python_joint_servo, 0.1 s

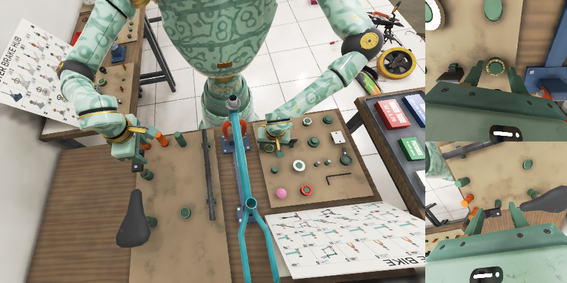R joints 64 46 -48 100 123 -140 5, 494 -288 273, 0 0 -100, 100 1 0, 54. L joints 70 28 -105 88 85 -74 75, 435 136 24, 0 0 -100, -25 -97 0, 55. Torso joints 322. Base. Camera 746 -36 787, -44 -7 -90, 10 99 -13
right.servo_j([1.114, 0.808, -0.839, 1.749, 2.150, -2.437, 0.094])
right.gripper.move(0.054)
left.servo_j([1.228, 0.488, -1.828, 1.534, 1.483, -1.298, 1.317])
left.gripper.move(0.055)
torso.move(0.322)
base.move(0.000, 0.000, 0.000)

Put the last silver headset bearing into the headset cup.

left.servo_j([1.229, 0.488, -1.827, 1.533, 1.485, -1.299, 1.316])
left.gripper.move(0.015)
